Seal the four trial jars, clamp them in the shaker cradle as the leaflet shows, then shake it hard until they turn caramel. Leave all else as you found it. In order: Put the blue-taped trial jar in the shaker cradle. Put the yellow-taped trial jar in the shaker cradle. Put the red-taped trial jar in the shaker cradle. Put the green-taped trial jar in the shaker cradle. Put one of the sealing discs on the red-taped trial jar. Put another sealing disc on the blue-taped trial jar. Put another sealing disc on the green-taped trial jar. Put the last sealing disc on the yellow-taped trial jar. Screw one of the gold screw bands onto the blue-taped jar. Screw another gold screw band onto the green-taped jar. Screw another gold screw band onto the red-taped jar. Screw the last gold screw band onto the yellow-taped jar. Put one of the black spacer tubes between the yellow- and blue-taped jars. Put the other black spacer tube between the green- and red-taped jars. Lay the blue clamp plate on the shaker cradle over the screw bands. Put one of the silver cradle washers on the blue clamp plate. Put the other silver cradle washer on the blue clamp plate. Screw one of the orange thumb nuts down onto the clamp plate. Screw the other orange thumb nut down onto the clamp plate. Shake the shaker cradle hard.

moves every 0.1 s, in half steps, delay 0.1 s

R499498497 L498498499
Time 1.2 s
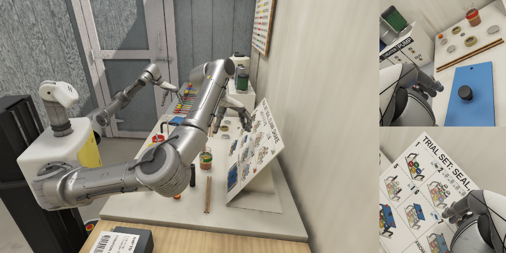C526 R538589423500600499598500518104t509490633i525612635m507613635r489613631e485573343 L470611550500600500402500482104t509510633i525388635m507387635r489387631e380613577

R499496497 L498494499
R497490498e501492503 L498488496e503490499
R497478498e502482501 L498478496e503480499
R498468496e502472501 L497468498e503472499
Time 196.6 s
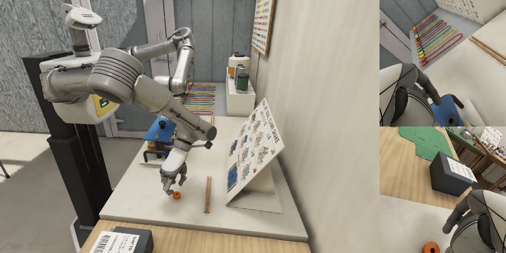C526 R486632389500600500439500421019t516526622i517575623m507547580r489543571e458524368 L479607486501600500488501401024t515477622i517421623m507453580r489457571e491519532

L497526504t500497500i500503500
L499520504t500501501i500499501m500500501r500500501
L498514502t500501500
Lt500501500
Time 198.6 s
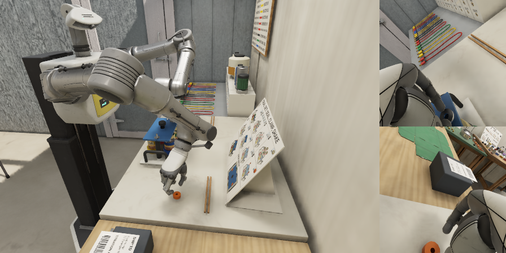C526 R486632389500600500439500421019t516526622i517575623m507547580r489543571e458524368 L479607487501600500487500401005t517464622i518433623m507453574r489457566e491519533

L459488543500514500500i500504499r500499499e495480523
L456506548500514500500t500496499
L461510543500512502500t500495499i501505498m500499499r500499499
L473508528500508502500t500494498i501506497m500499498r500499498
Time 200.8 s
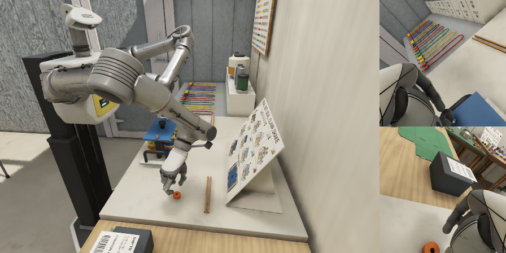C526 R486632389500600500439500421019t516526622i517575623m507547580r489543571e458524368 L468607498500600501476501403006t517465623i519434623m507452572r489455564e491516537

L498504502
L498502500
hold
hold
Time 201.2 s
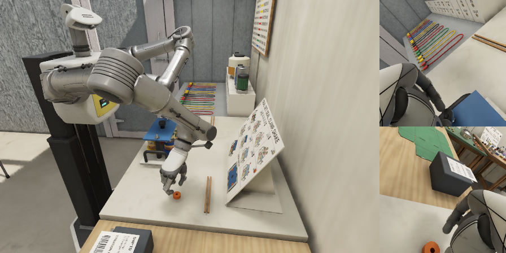C526 R486632389500600500439500421019t516526622i517575623m507547580r489543571e458524368 L468608498500600501476501403006t517464623i519433623m507452572r489455564e491517537

L498502502
L498504502
L496506500
L496504500
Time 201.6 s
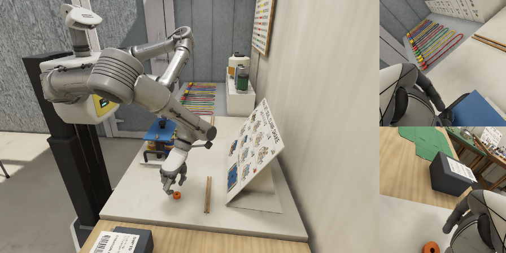C526 R486632389500600500439500421019t516526622i517575623m507547580r489543571e458524368 L468608498500600501476501403005t517464623i519433623m507452572r489455564e491518537

L498502502
L498500502
hold
Lt500497499
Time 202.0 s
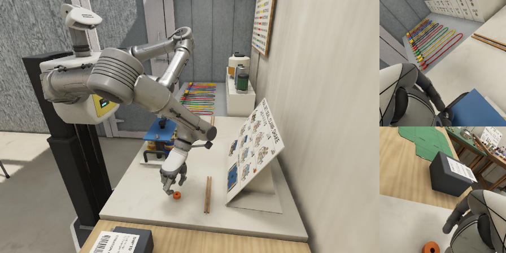C526 R486632389500600500439500421019t516526622i517575623m507547580r489543571e458524368 L468609498500600501476501403005t517464623i519433623m507452572r489455564e491518536

L498500502
L498506502
L499512504
L499514504
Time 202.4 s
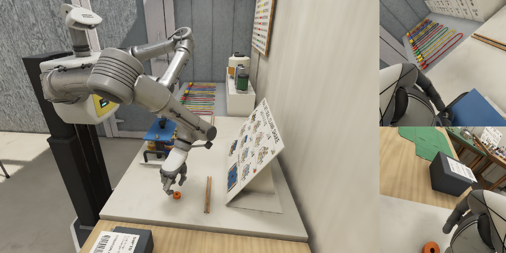C526 R486632389500600500439500421019t516526622i517575623m507547580r489543571e458524368 L468609498500600501476501403005t517464623i519433623m507452572r489455564e491519536

L498510502
L498504502
hold
L498500502
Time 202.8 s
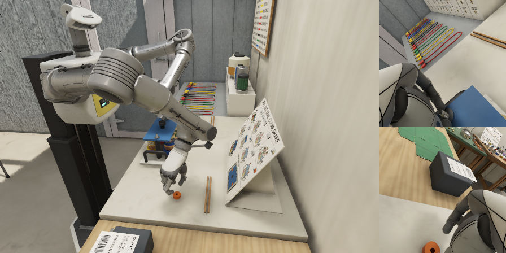C526 R486632389500600500439500421019t516526622i517575623m507547580r489543571e458524368 L468612498500600501476501403005t517464623i519433623m507452572r489455564e492520536

hold
Ri500501500
Rt499497503i500505504m500500504
Rt497488510i501516511m499505524
Rt495475512i504528512m498530547
Rt495471508i505526507m498557548
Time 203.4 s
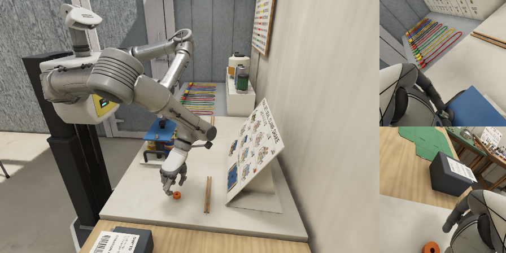C526 R486632389500600500439500421026t515522626i517582629m507547587r489543571e458524368 L468612498500600501476501403005t517464623i519434623m507452572r489455564e492520536

Rt496476501i506516501m499553529
Ri505509498m503539508
hold
Ri502503499m502508500
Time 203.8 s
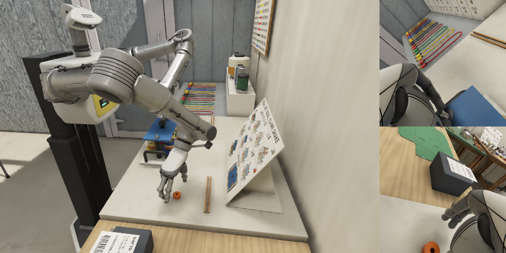C526 R486632389500600500439500421095t509493634i523608636m505601635r489543571e458524368 L468612498500600501476501403005t517464623i519434623m507452572r489455564e492520536

hold
Rt501504501i500495501m500497500 Lt500497499i500503499
Rt501508501i500491501m500493500 L498498502t500499500i500501500
R498496502t502510501i500489501m500490500 Lt500501500i500499500
R498498502t502511500i500489500m500489500
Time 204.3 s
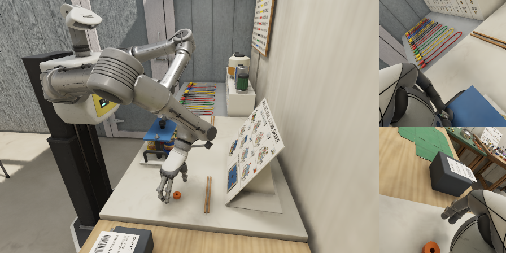C526 R486632389500600500439500421098t509494634i525607635m507609635r489543571e458524368 L468612498500600501476501403005t517464623i518433623m507452572r489455564e492520536

R498500502t502510500i500490500m500489500 L498494502t500502500i500498500
R498502500t502510500i500489500m500489500 L499472506t499505500i499496500m500501503r500501503
Rt502510500i500489500m500489500 L504450514500502500500t499507500i499493500m500501506r500501505
R498500502t502510500i500489500m500489500 L517440536500506500500t499508500i499492500m500500506r500501505
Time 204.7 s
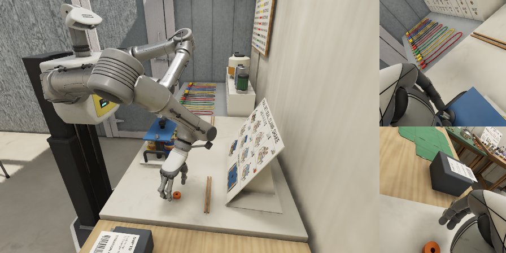C526 R486633389500600500439500421071t511507634i526594636m507595635r489543571e458525368 L468610498500600501476501403009t517466623i518431623m507453572r489455565e491519537

R499502504t502510500i500489500m500489500 L530444563500512500500i499495500m500500505r500501504
R499510504t502509500i500489500m500489500 L543460583500516500500e475458610
R500518504t502509500i500489500m500489500 L550476593500516500500e470470617
R500522504t501509500i500489500m500489500 L554482594500518500500m500500501r500500501e463480622
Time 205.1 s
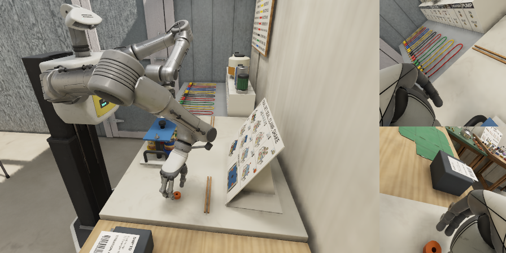C526 R486634389500600500439500421045t513519634i526579636m507581635r489543571e459526368 L474599509500600500468500405019t516474623i517424623m507453579r489457570e487509554

R498522502t502509500i500489500m500489500 L552486594502518500500e456486618
R496516500t502510500i500494500m500489500 L552484596502518498500e446486618
R498508500t502510500i500494500m500495500 L552484596502518498500
R498502500t500502499i500497499m500499499 L550486592502518498500
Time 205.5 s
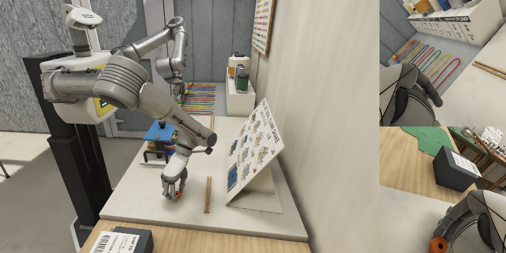C526 R486639389499600500439500421023t515528634i526567636m507569636r489543571e460529369 L485596528500600500456500410020t516474623i517424623m507453580r489457571e478505579

Rt500508497i499494498m500496497r500501498 L550490592502518498500
R498504498t501514495i498492497m499492496r500500497 L554492594500518498500
Rt501517495r500500497 L554490596500516498500
Rt501517495i499492497m499492497r500500497 L555488598502516498500e423510576
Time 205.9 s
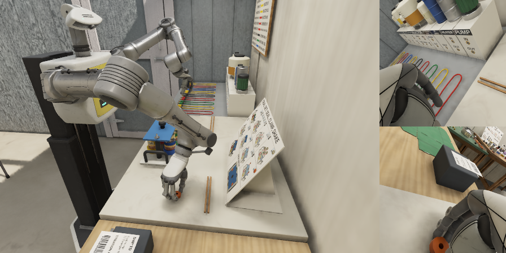C526 R486639389500600500439500421022t515529634i526566635m507568635r489544570e460529369 L495593545500600500446500416020t516474623i517424623m507453580r489457571e463506602

R498498500t501517496r500500497 L552490596502518498500e427510564
R498476502500498500500t501516496r500500497 L554488594502518498500
R499448508500492500500t501516496r500501497 L552488594500518498500
R495422527500480500500t501517496i498492498r500501497 L552484594500518498500
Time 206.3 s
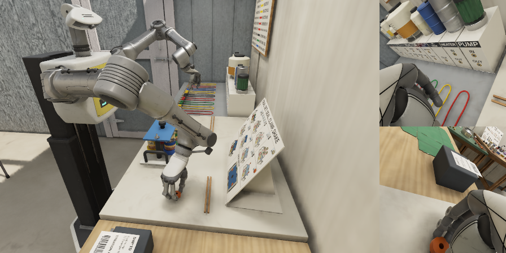C526 R486637390500600500439500420020t515530634i526565635m506568635r489544565e460528369 L508591568500600500434500424020t516474623i517424623m507453580r489457571e446508616

R488412548500464500500t501517496r500501497 L552482590502518498500
R485416570500448500500t501517496r500501497 L544486575502514498500
R484428585500438500500t501516495 L533492554500510498500
R483436593500430500500t501516495r500501499e513442557 L520496528
